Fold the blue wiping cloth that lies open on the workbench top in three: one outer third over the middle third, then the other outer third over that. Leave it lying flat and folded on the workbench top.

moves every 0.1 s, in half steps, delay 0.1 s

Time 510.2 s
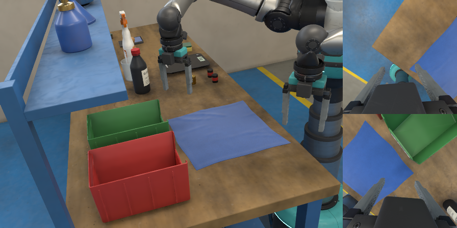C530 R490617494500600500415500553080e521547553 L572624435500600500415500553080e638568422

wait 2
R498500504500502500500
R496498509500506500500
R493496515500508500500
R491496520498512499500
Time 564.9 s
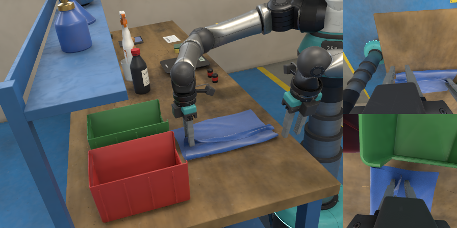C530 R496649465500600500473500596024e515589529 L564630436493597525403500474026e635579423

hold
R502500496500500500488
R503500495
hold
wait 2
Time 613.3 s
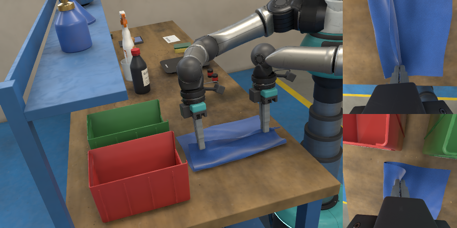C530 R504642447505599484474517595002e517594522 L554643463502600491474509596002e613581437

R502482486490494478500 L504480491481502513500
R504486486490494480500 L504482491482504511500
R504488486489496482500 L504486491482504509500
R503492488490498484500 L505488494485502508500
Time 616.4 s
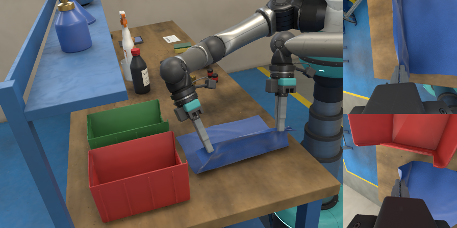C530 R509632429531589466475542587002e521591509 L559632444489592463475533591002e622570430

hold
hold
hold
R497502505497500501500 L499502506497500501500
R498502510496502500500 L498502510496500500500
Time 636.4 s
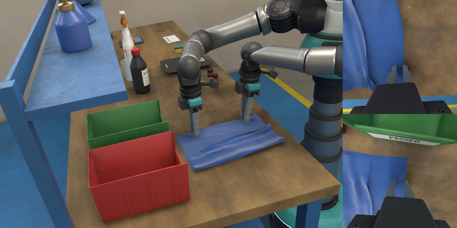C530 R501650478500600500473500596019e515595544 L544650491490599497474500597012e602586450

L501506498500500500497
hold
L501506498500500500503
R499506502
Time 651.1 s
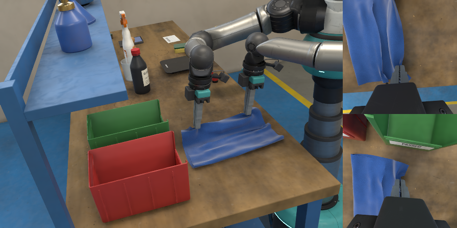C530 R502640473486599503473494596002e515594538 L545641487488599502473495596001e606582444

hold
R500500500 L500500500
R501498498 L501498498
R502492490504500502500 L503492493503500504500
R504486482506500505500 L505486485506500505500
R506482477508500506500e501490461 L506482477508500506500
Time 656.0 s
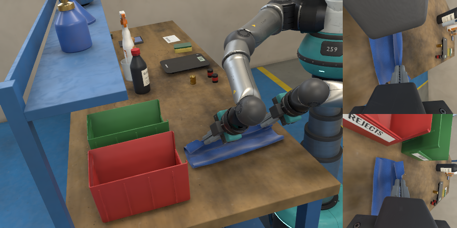C530 R508638451457571557480432570002e539580482 L552638464466572560480432570001e640603426

R503510493499498502500 L503512493504502502500
R502512490498498504500 L504512491504500500500
R502512490498498504500 L502512490504500500500
R502512490 L502512490504500502500
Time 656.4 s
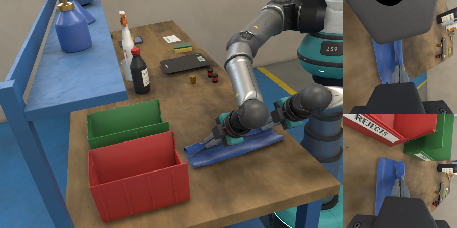C530 R508640449456570556481432571002e541581481 L553640463466571562481430569001e641604427

R502510492497498501500 L503512495504500502500
R502506492 L503508495
hold
R499502497 L501502498
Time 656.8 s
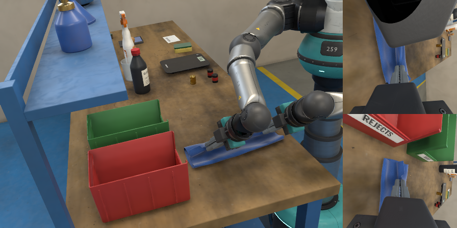C530 R509642447455571554481433571002e542582480 L553642461465569563482429568001e642606427

hold
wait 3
R501500498499498502500 L499500502503502499500
L500500504
R500502496 L499502506
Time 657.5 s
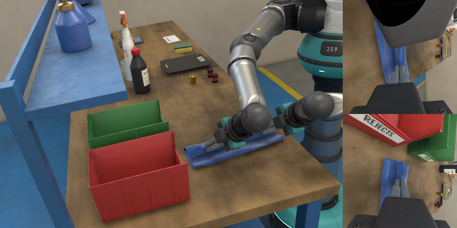C530 R509642447455571554480433571002e543583480 L553643461465569563481429567001e641606427

R500502496 L499504506503500499500
R502502496501498503500 L499504506503502499500
R500502496 L499502506
hold
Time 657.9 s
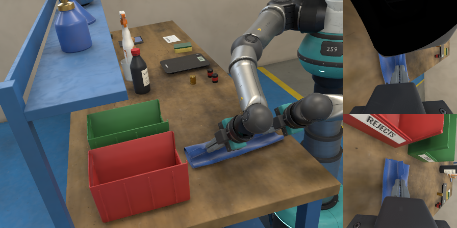C530 R509643446453570554481433571002e544583479 L553643462466568565482427566001e641606428

hold
hold
hold
R500498500498500499522 L502498496
R500496500 L503496495501502498500
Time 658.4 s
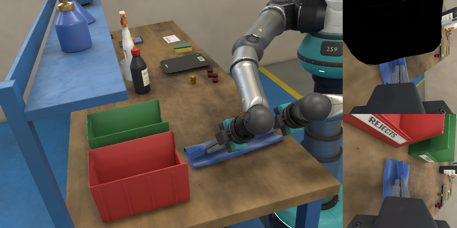C530 R509643446453570554480433571002e544583479 L553643463466568565482427566001e640606428

R500494500498500499500 L502496492
R500494500 L501496494501502498500
L502496496
R500500500
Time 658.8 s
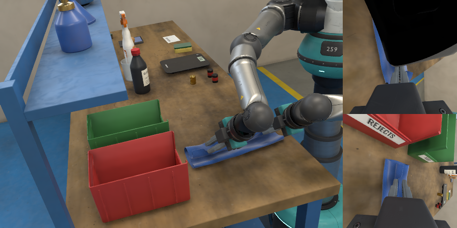C530 R509642446454571553480433572010e543582479 L553643461468568566482427566001e640606428

hold
hold
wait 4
R500492500496500498500 L500500500500500500525
R501484498495500497500 L501498498
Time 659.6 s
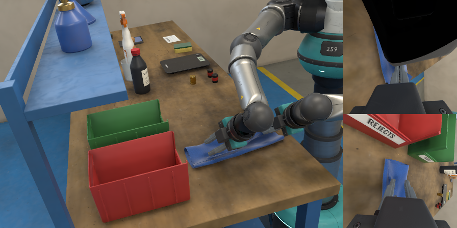C530 R509642446454571553480433572024e543582479 L553642461468568566482427566001e640606428

R501478498495502497500
R501480498495502497500 L501498498
R500480500493500497500 L502500496
R500482500495500497500
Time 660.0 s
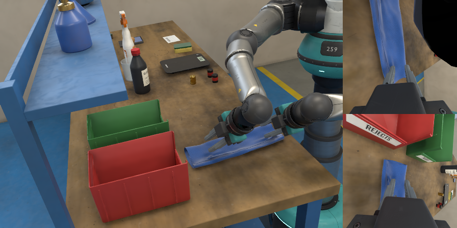C530 R509638446455574550479437575024e540579481 L553642461468568566482427566026e640605427

hold
hold
R500500500 L498500499
hold
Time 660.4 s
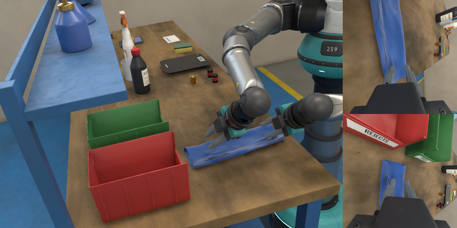C530 R509636445456576548479439576024e538577483 L554642461468568566482427566026e640605427

R499498502498500499500 L500496500
R499488506495502497500 L502488496496500498500
R499478513489502495500e472464527 L503478493492500498500
R500474515487502494500e469456534 L503474493490500498500
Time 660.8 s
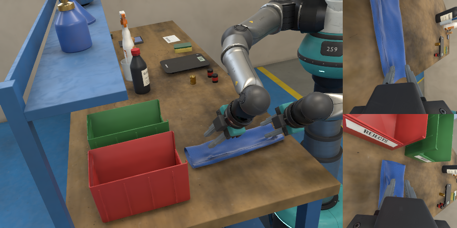C530 R509635446457577547479441577024e537576484 L553641460468569565481428567026e640604427

R500472515488502492500e470464537 L504472491490500498500
R500472513488502492500e474464537 L502472490488500497500
R500476515488502492500e478466534 L503476493491500496500
R499484511e487478523 L502484496495500497500
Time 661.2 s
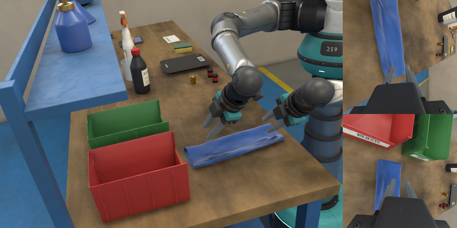C530 R509629449461583540477449583024e530567492 L554635458469574560480434572026e640599425

hold
R501500498500500500500
hold
R501498503498500499540 L501500498500500500540
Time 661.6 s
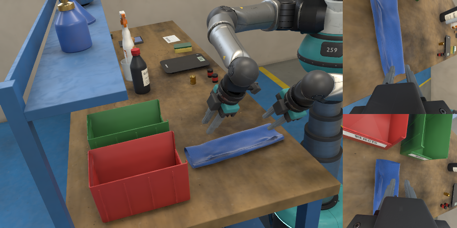C530 R509627450463585537476452585024e529564495 L554633458470576558479436574026e639598425

R499492513495502497540 L503492493496500498540
R496484522490502493540 L506484487492500498540
R495476535486502491540 L508478484490502498540
R496472542485502491537 L509476480488502497532
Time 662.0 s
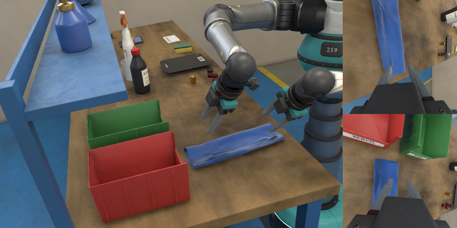C530 R509625453465587534476456587043e526563499 L555631456471578555479438576048e639596424

R495472548483502490500 L511474476487500494500
R494474555482502487500 L512474475485500493500
R495476559482502487500 L512476470483500494500
R495482564482502487500 L511478467483502494500
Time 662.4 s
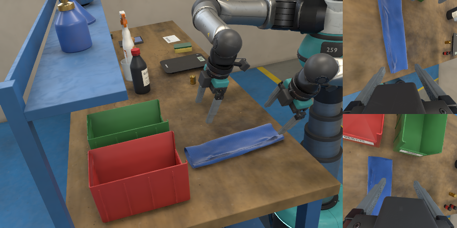C530 R508619463472593523474470592079e518560517 L557626451474584548477446581079e639590423

R496486566484502488500 L512480464484502492500
R495490568486502487500 L512480464484502492500
R497492569486502487500 L513484462484500492500
R497494569487502490500 L513486462484500492500
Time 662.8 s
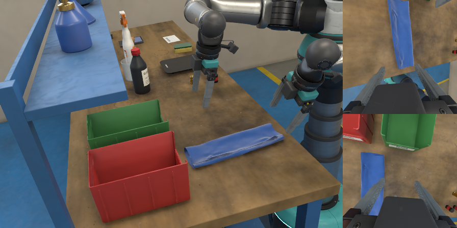C530 R507616476480597512473483595080e514563538 L560622445478590539476457587080e638583422

R496494566489502490500 L512488464485502493500
R496496560491500491500 L511490467485502493500
R497498554493500492500 L507494470487500494500
R499498546494500493500 L506496477491500496500
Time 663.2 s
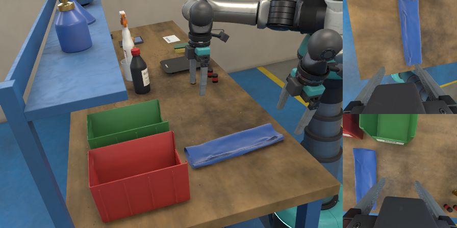C530 R506615492488599501473496596080e516569557 L562618436484595527475469592080e638578422

R501500527 L504498486495500497500
hold
hold
hold
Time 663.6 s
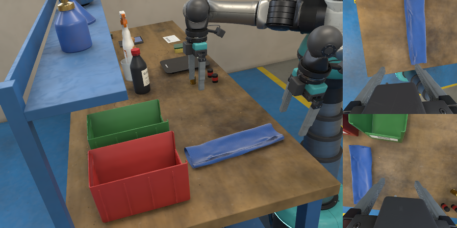C530 R506614498491600498473499596080e518571564 L563618433486596523474474593080e638577422

hold
hold
hold
hold
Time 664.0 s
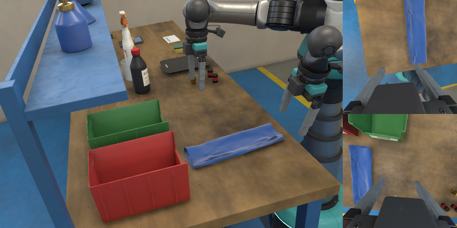C530 R506614498491600499473499596080e518571564 L563618433486596523474474593080e638577422

hold
hold
hold
hold
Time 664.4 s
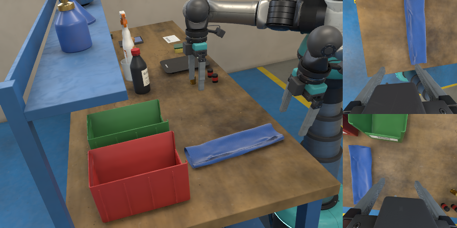C530 R506614498491600499473499596080e518571564 L563618433486596523474474593080e638577422

done
